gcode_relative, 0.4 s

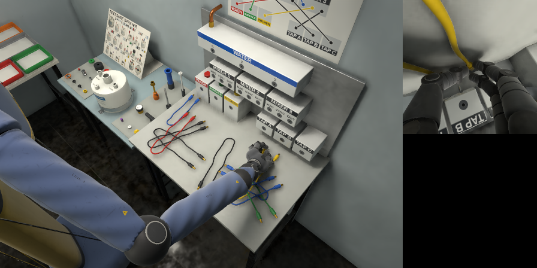R 903 -547 823, 77 31 -56, -7 91 41, 2, tips 0 -13 176, 15 15 178, -15 8 177. Base. Camera 254 -969 1961, 35 49 -80, 76 -64 -6

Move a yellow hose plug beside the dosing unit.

G91 G1 X0.7 Y-0.2 Z5.3 A0.0 B0.0 C0.0 S0.3
